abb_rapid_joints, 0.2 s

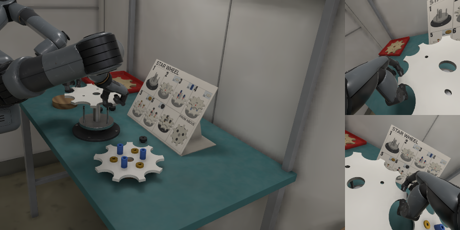R joints 115 85 -108 130 -111 56 -87, 479 -134 1016, 6 19 -98, 98 -21 2, 7, tips 16 29 107, 25 59 109, 6 45 64, -13 42 57. L joints 102 67 -87 133 -111 90 -52, 427 92 1014, 12 -14 -98, -80 -60 -2, 7, tips 16 -29 107, 25 -60 108, 6 -45 63, -13 -42 57. Torso joints 636. Base. Camera -215 -1130 1539, 65 64 -41, 72 -68 9
T_ROB_R: MoveAbsJ [114.5,84.6,-107.7,129.8,-110.9,56.5,-87.3], vmax, fine, tool0;
T_ROB_R: g_MoveTo 6.6;
T_ROB_R: Set_thumb [15.9,29.0,107.4];
T_ROB_R: Set_index [25.1,59.3,109.3];
T_ROB_R: Set_middle [5.6,44.8,63.6];
T_ROB_R: Set_ring [-13.5,42.0,56.9];
T_ROB_L: MoveAbsJ [102.5,67.2,-87.0,132.9,-110.7,89.9,-51.6], vmax, fine, tool0;
T_ROB_L: g_MoveTo 6.7;
T_ROB_L: Set_thumb [16.4,-29.5,106.9];
T_ROB_L: Set_index [25.2,-60.1,108.4];
T_ROB_L: Set_middle [5.6,-45.3,63.3];
T_ROB_L: Set_ring [-13.5,-41.9,57.1];
Set_torso [635.8];
Set_base [0.0,0.0,0.0];

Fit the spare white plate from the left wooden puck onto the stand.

T_ROB_R: MoveAbsJ [113.8,84.5,-108.2,130.4,-112.4,56.1,-86.3], vmax, fine, tool0;
T_ROB_R: g_MoveTo 0.0;
T_ROB_R: Set_thumb [19.8,48.3,97.6];
T_ROB_R: Set_index [23.1,38.4,96.1];
T_ROB_R: Set_middle [5.6,44.3,64.2];
T_ROB_R: Set_ring [-13.2,41.2,57.4];
T_ROB_L: MoveAbsJ [101.9,66.5,-87.6,133.4,-111.8,89.8,-50.6], vmax, fine, tool0;
T_ROB_L: g_MoveTo 0.0;
T_ROB_L: Set_thumb [19.7,-48.8,97.4];
T_ROB_L: Set_index [23.2,-40.3,95.6];
T_ROB_L: Set_middle [5.6,-45.3,63.2];
T_ROB_L: Set_ring [-13.3,-41.6,57.3];
